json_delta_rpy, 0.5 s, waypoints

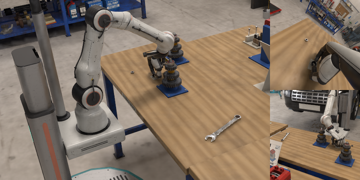R 513 212 9, 0 0 -100, 9 100 0, 9, tips 24 44 155, 25 86 157, 9 62 106, -14 57 94, -31 55 85. Base. Camera -258 -1470 998, 31 81 -50, 91 -40 -10

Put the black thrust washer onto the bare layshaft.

{"arm": {"grip": 0.00, "thumb": {"thumb_x": 0.8, "thumb_y": 2.9, "thumb_z": -1.4}, "index": {"index_x": 0.3, "index_y": -3.7, "index_z": -1.5}, "middle": {"middle_x": 0.0, "middle_y": -1.0, "middle_z": -5.0}, "ring": {"ring_x": 0.0, "ring_y": 0.0, "ring_z": -4.0}, "little": {"little_x": 1.0, "little_y": 1.0, "little_z": -4.0}}}
